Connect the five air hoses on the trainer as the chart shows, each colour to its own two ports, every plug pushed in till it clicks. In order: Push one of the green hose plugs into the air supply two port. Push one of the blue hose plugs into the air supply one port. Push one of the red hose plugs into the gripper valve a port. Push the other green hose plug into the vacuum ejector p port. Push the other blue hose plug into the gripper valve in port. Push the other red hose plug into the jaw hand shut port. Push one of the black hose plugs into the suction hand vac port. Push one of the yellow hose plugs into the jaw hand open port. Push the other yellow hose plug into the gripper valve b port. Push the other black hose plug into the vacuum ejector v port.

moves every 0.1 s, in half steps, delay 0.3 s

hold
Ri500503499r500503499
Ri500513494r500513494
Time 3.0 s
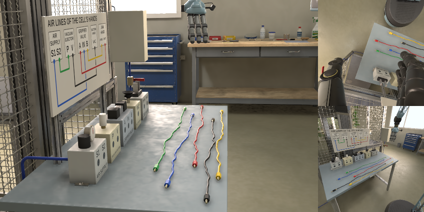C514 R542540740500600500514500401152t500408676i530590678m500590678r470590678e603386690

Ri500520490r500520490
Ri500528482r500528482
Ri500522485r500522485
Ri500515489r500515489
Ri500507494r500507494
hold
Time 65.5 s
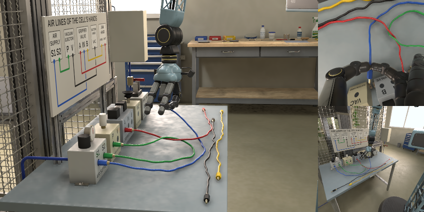C514 R505599623501599488460489409000t500486658i530617663m500509660r470613667e537419634

R443546479497474501500t500511493i500498501m500483489r500498501e481564489
R450540498e486554498
R461526508t500512493m500481488r500496503e490538502
R471514506e495522502
R483506503t500513492i500504497m500480487r500497502e497512501
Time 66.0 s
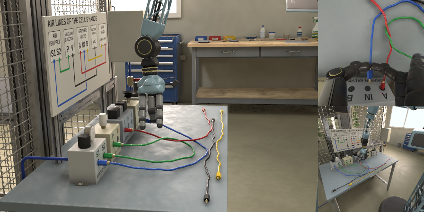C514 R491609614506599486492486401000t500487658i530612667m500509660r470610668e531434628

Ri500504497m500479486e499504502
R500500500
Rt500514491m500478485r500498501
Ri500503498m500477484r500498501
hold
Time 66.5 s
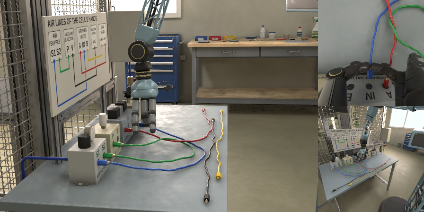C514 R487611615506599485492486401000t500487658i530610669m500509661r470606671e531437629

Rt500515490m500476483r500497501
Rt500516489i500501499m500475482
R497502501
R486510502t500517489i500499500m500474481r500498501
R476518504i500497502m500473480
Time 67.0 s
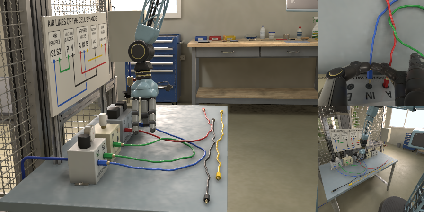C514 R487611615506599485492486401000t500487658i530612668m500509661r470602672e531437629

R474516503t500517488i500495503r500498502
R479506503t500518488i500493504m500472479r500498501
R486500502
R486498502t500519487i500495503m500470478r500497501
R489496499501500503500i500495503m500470477
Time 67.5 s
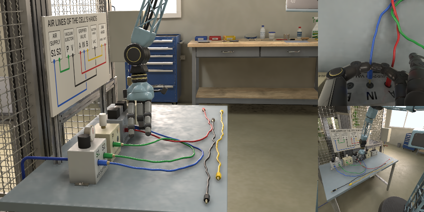C514 R482614616506599485491486401000t500487658i530607670m500509661r470600674e530441628

R492490498502500505500t500519486i500495503m500469476r500498501
R492484498500500509500
R490480497500500509500t500521485m500468474r500498501
R491482500500502509500
R491486500
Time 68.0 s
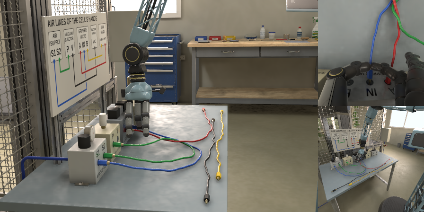C514 R481613616503599486492486401000t500487659i530600675m500509661r470597675e530440628

R490490502
R490492502501500503500i500499500m500468474r500498501
hold
hold
Ri500497501
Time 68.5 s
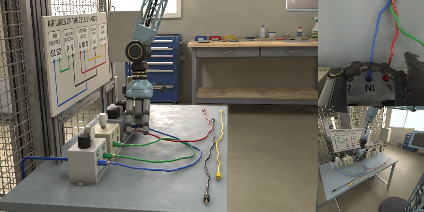C514 R480611615500599486491486401000t500488659i530599675m500509661r470596675e530438629

hold
hold
R490494502
R485492504
R480492506
R477492507
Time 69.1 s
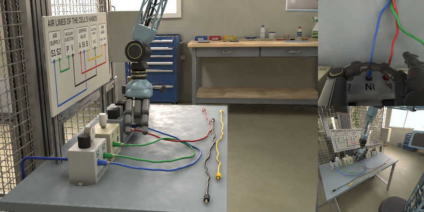C514 R480611615500599486491486401000t500487659i530595676m500508661r470595676e530438629

R475492506
R472492507
hold
hold
hold
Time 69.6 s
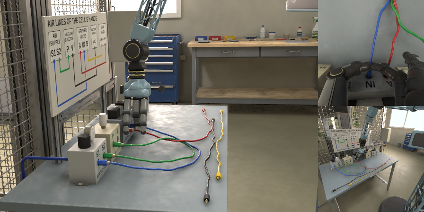C514 R478611616501599486492486401000t500488659i530595676m500509662r470595676e530439629

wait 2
R490496502
R497500501
R502500501
R504500500
hold
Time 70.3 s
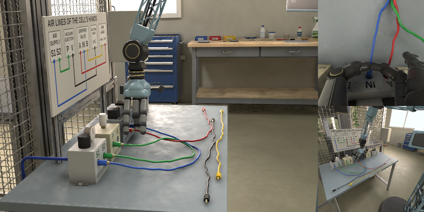C514 R478611616500599486492486401000t500488659i530595676m500509662r470595676e530439629

hold
hold
R497498501t500519486i500502499m500471477r500503499
R495498502t500508493i500514493m500485488r500514493
Rt500495498i500523486m500504496r500522488
Rt500490500i500522486m500511498r500521487
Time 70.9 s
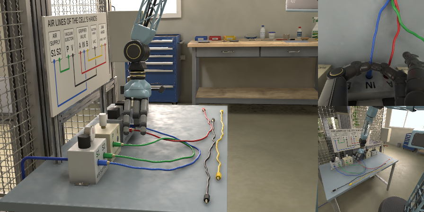C514 R478611616499599486492486401000t500488659i530596676m500509662r470595676e530439629

R497498501t500490500i500515489m500512499r500514490
R504496500t500493500i500510492
R513482500t500497499m500503501r500505495
R522462506500502500500r500505495
R537450529500510500500
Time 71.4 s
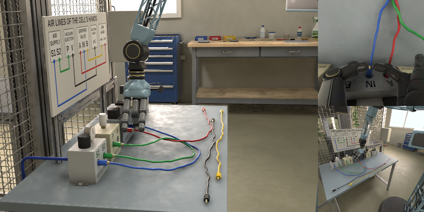C514 R478611616499599486492486401018t500479658i530622660m500519659r470620661e530438629

R554452555503522499500t500500501
R566460583503534499500r500505496
R574470600503544499500
R580480614504548497500t500501500
R582486615504550497500r500504496
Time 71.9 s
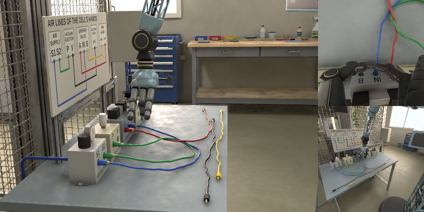C514 R488600625497599488478487403019t500478658i530625657m500520660r470620661e535424636

R580492614502550496500
R580496614502550496500
R581498617504548497500
R579498616504548497500r500504496
R580502614503550495500
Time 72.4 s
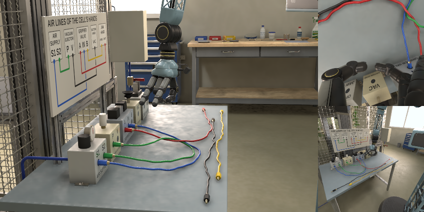C514 R509597655494599492438490422018t500478658i530625657m500520660r470622659e542416657

R580506614503550495500
R580512614502550496500r500503497
R580516614502550496500
R579526613502548496500
R574534609502546496500
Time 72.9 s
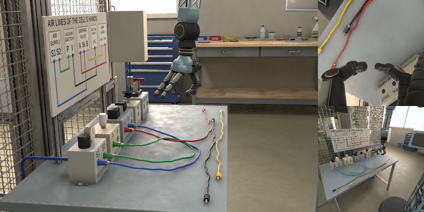C514 R529598684494600497411494456018t500478658i530625657m500520660r470622660e553415679

R568542597502542496500r500503497
R559542584500536496500
R540534559501526498500
R526522537501516498500r500503497
R512508517
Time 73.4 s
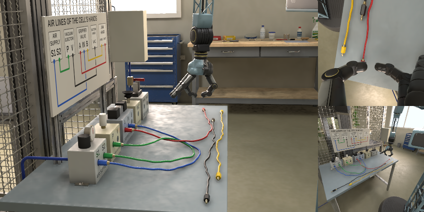C514 R547607710497600499400497493018t500478658i530625657m500520660r470620661e563423699

hold
Rr500503497
R501500498
Rr500506494
Rr500507494
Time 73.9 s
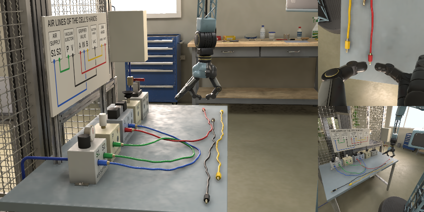C514 R550610715498600500400498500018t500478658i530625657m500520660r470619662e565426702

hold
Rr500503497
R498502499r500503497
R499510493
R500522487r500503497
R500536482r500505496
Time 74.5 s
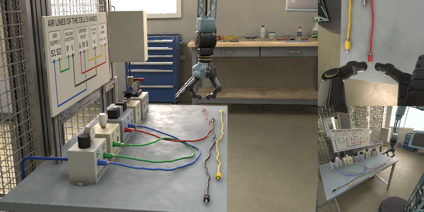C514 R550610715498600500400498500018t500478658i530625657m500520660r470622660e564426702

R498544481
R499544484
R498536490
R500528496
R501520498
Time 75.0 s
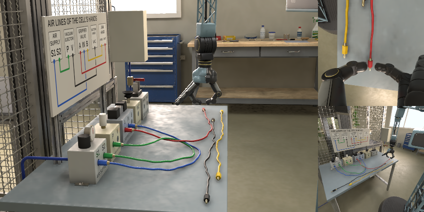C514 R550618712498600500400498500018t500478658i530625657m500520660r470622659e562434703

R500512500
hold
hold
hold
hold
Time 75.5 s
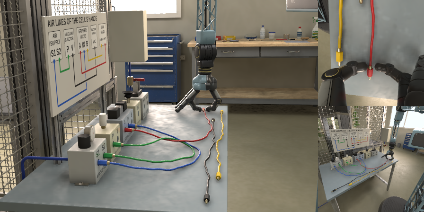C514 R550623711498600500400498500018t500478658i530625657m500520660r470623658e562438705

Rt500503500m500497500r500501499
Rt500505500m500495500
R500500500500502500500m500495500
Rt500504500m500495500r500502498
Rt500504500m500495500
Rm500495500
Rt500504500m500495500
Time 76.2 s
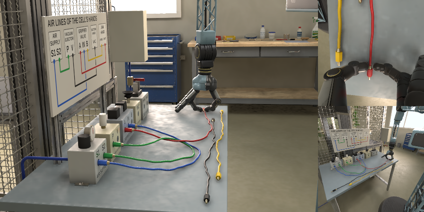C514 R550623711498600500400498501008t500483658i530625657m500515660r470622659e562438705

Rt500499500m500495500
Rt500506496i500498502m500490494r500501499
Ri500495504m500490494r500498501
R501490498t500505498i500495504m500495497r500498502
R501470498
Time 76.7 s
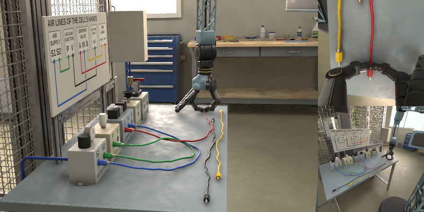C514 R550623711498600500400498501001t500485658i530625657m500509660r470622660e562438705

R494448499499492502500i500495504m500494496
R482432496499476502500t500505497i500495504m500492495r500501499
R465422494498458504500t500506497m500491495e495430464
R452420490496444503500i500497502e492430456
R441424489494432504500m500490494
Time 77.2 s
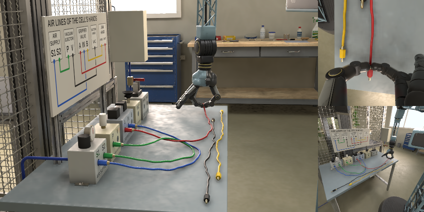C514 R548614711497600499400497494000t500486658i530617663m500509660r470618663e563430703

R436436489495428502500t500507496i500498501m500489494r500502498
R441462489495430502500
R439480488495430502500t500508496i500498501m500488493r500502498
R440494491495432502500t500508495i500498501m500487492
R440506491493432501500
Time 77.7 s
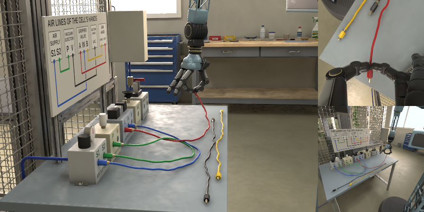C514 R535598708496600493419493442000t500486658i530613666m500509660r470614666e562417694

R441516489494432499500t500509495i500499501m500485491r500504497e479538497
R438522490494434499500e474548494
R437530492496440500500t500510494i500498502m500484490r500503497e472554493
R436540496496450500500e470566492
R440544500497468501500t500511494i500497502m500482489e472568493
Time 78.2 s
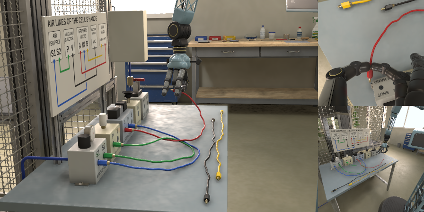C514 R519600705502599487467488406000t500487658i530611667m500509660r470613667e558424693

R445542503500486500500e477562493
R455532505t500512493i500498501m500481488r500504497e483548494
R464522505i500498501m500480487e487536494
R478510505t500513492i500498501m500479486r500504497e493520497
R490504502e496508498
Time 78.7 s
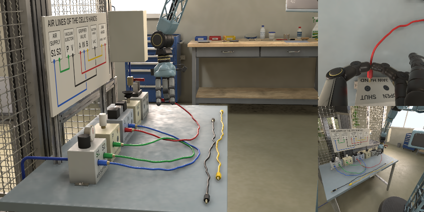C514 R505610705507599486492486401000t500487658i530608670m500510661r470610669e551439691

Rt500514491i500498501m500478485r500503498
hold
R500498500499498502500i500498501m500476484r500502498
R500498500t500515490i500498501m500476483
hold
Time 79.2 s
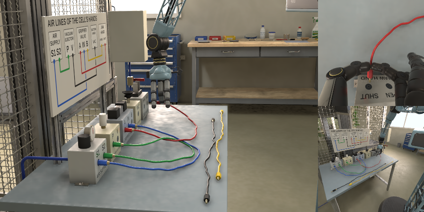C514 R502611706506599486491486401000t500487658i530605671m500510661r470612668e550442691

Rt500516489i500497502m500474482r500495503
Rm500474481r500493504
R492502503t500517489i500497502m500473481r500493505
R481508507t500517488m500473480r500494504
R474510508
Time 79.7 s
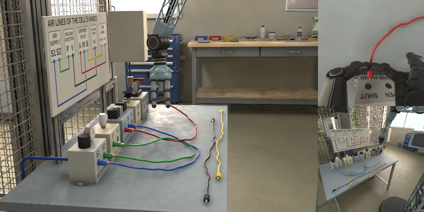C514 R502611705506599486492486401000t500487658i530602673m500509661r470608669e551442691

R475508506t500518487i500498501m500471478r500498501
R480502504
R486500502t500519487i500497501m500470477r500499500
R488498501
R491496500501500503500t500520486i500498501m500469476r500497501
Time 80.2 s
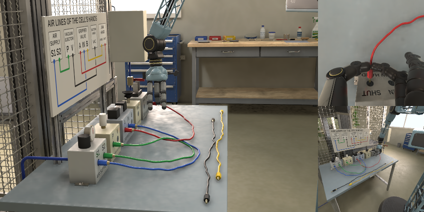C514 R497613707506599485492486401000t500487658i530600674m500509661r470603673e549447691

R492490498501500507500i500498501m500468475r500496502
R492486498502502510500r500495502
R492486498502502510500t500521485i500498501r500495502
R489488499
R491490500500500504500
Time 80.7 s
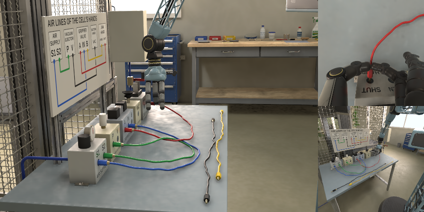C514 R495612707503599486492486401000t500487659i530596676m500509661r470599675e550445691

hold
hold
hold
Rm500467474
hold
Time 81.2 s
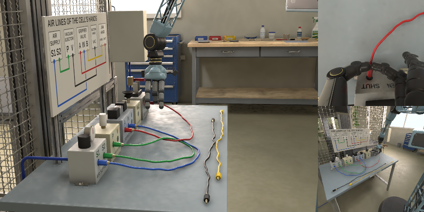C514 R495611707500599486492486401000t500487659i530595676m500509662r470595676e551444692

hold
R489494499
R485494499
R479492501
R477492502
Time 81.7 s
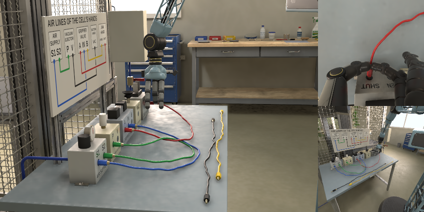C514 R494611707500599486492486401000t500487660i530595676m500509662r470595676e551444692

R474490503
R473490505
hold
hold
hold
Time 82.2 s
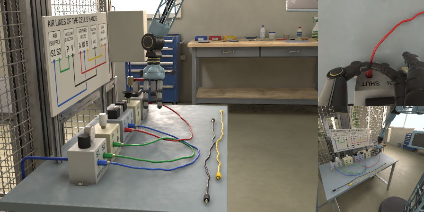C514 R493611707501599486492486401000t500487660i530595676m500509662r470595676e550445691

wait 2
R490496502
R497500501
R502500501
R503500499
R503498499
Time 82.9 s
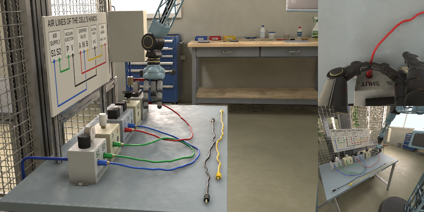C514 R493611707500599486492486401000t500487660i530595676m500509662r470595676e550445691

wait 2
R497498501t500520485i500502499m500470476r500502499
R493498501t500509492i500514493m500485487r500513493
R495498502t500496497i500521487m500503496r500525485
Rt500491499i500525483m500510498r500521487
R497498501t500490499i500516489m500511499r500515489
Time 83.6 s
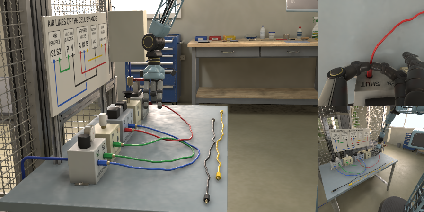C514 R493611707500599486492486401000t500487660i530598675m500509662r470598674e550445691

R504496500i500510492m500510500r500505496
R511482501t500496500i500505496m500504501r500506495
R521466499500504500500t500499500m500500501
R541452489500516500500t500501500
R560452476502530501500m500499500
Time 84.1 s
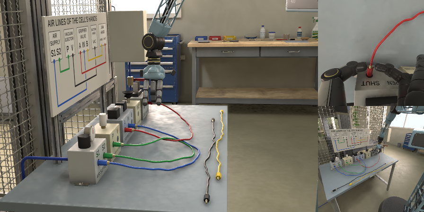C514 R493610707499599486492486401020t500478658i530623658m500521660r470622660e551443692

R575458460503548499500e509414473
R583470447504560497500
R587478440504566497500
R590484441504568495500
R591490444503568495500
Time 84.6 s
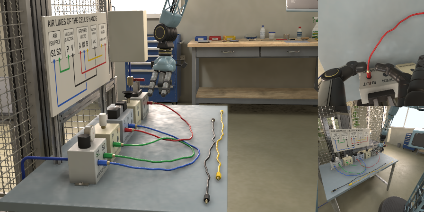C514 R508599700495599489461488408018t500478658i530625657m500520660r470624657e554424688

R588498442503568495500
R588508442503568495500
R588518442503568495500
R590534443501566494500
R587544444500564496500
